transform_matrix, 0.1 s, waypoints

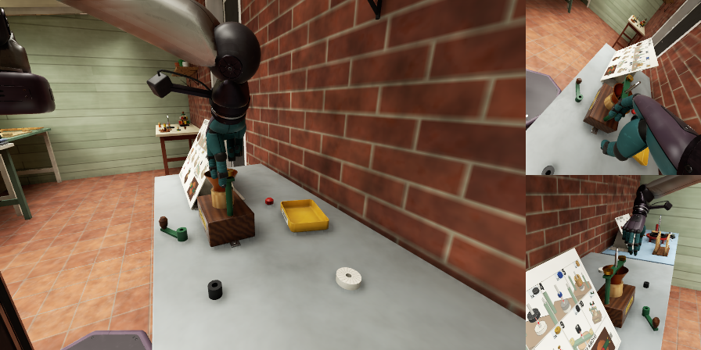R 353 -401 200, -1 -1 -100, 45 90 -1, 45, tips 15 17 124, 24 77 126, 6 77 125, -10 40 66, -21 39 59. Base. Camera 93 -791 348, 67 68 -31, 71 -71 -2
matrix: -0.895 0.446 -0.012 0.353 0.446 0.895 -0.010 -0.401 0.006 -0.015 -1.000 0.200; gripper: 0.045; thumb: 0.015 0.017 0.124; index: 0.024 0.077 0.126; middle: 0.006 0.077 0.125; ring: -0.010 0.040 0.066; little: -0.021 0.039 0.059
base: 0.000 0.000 0.000

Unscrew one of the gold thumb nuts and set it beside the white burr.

matrix: -0.319 0.948 -0.003 0.382 0.948 0.319 -0.002 -0.375 -0.001 -0.004 -1.000 0.235; gripper: 0.046; thumb: 0.015 0.016 0.124; ring: -0.010 0.040 0.065; little: -0.021 0.039 0.060
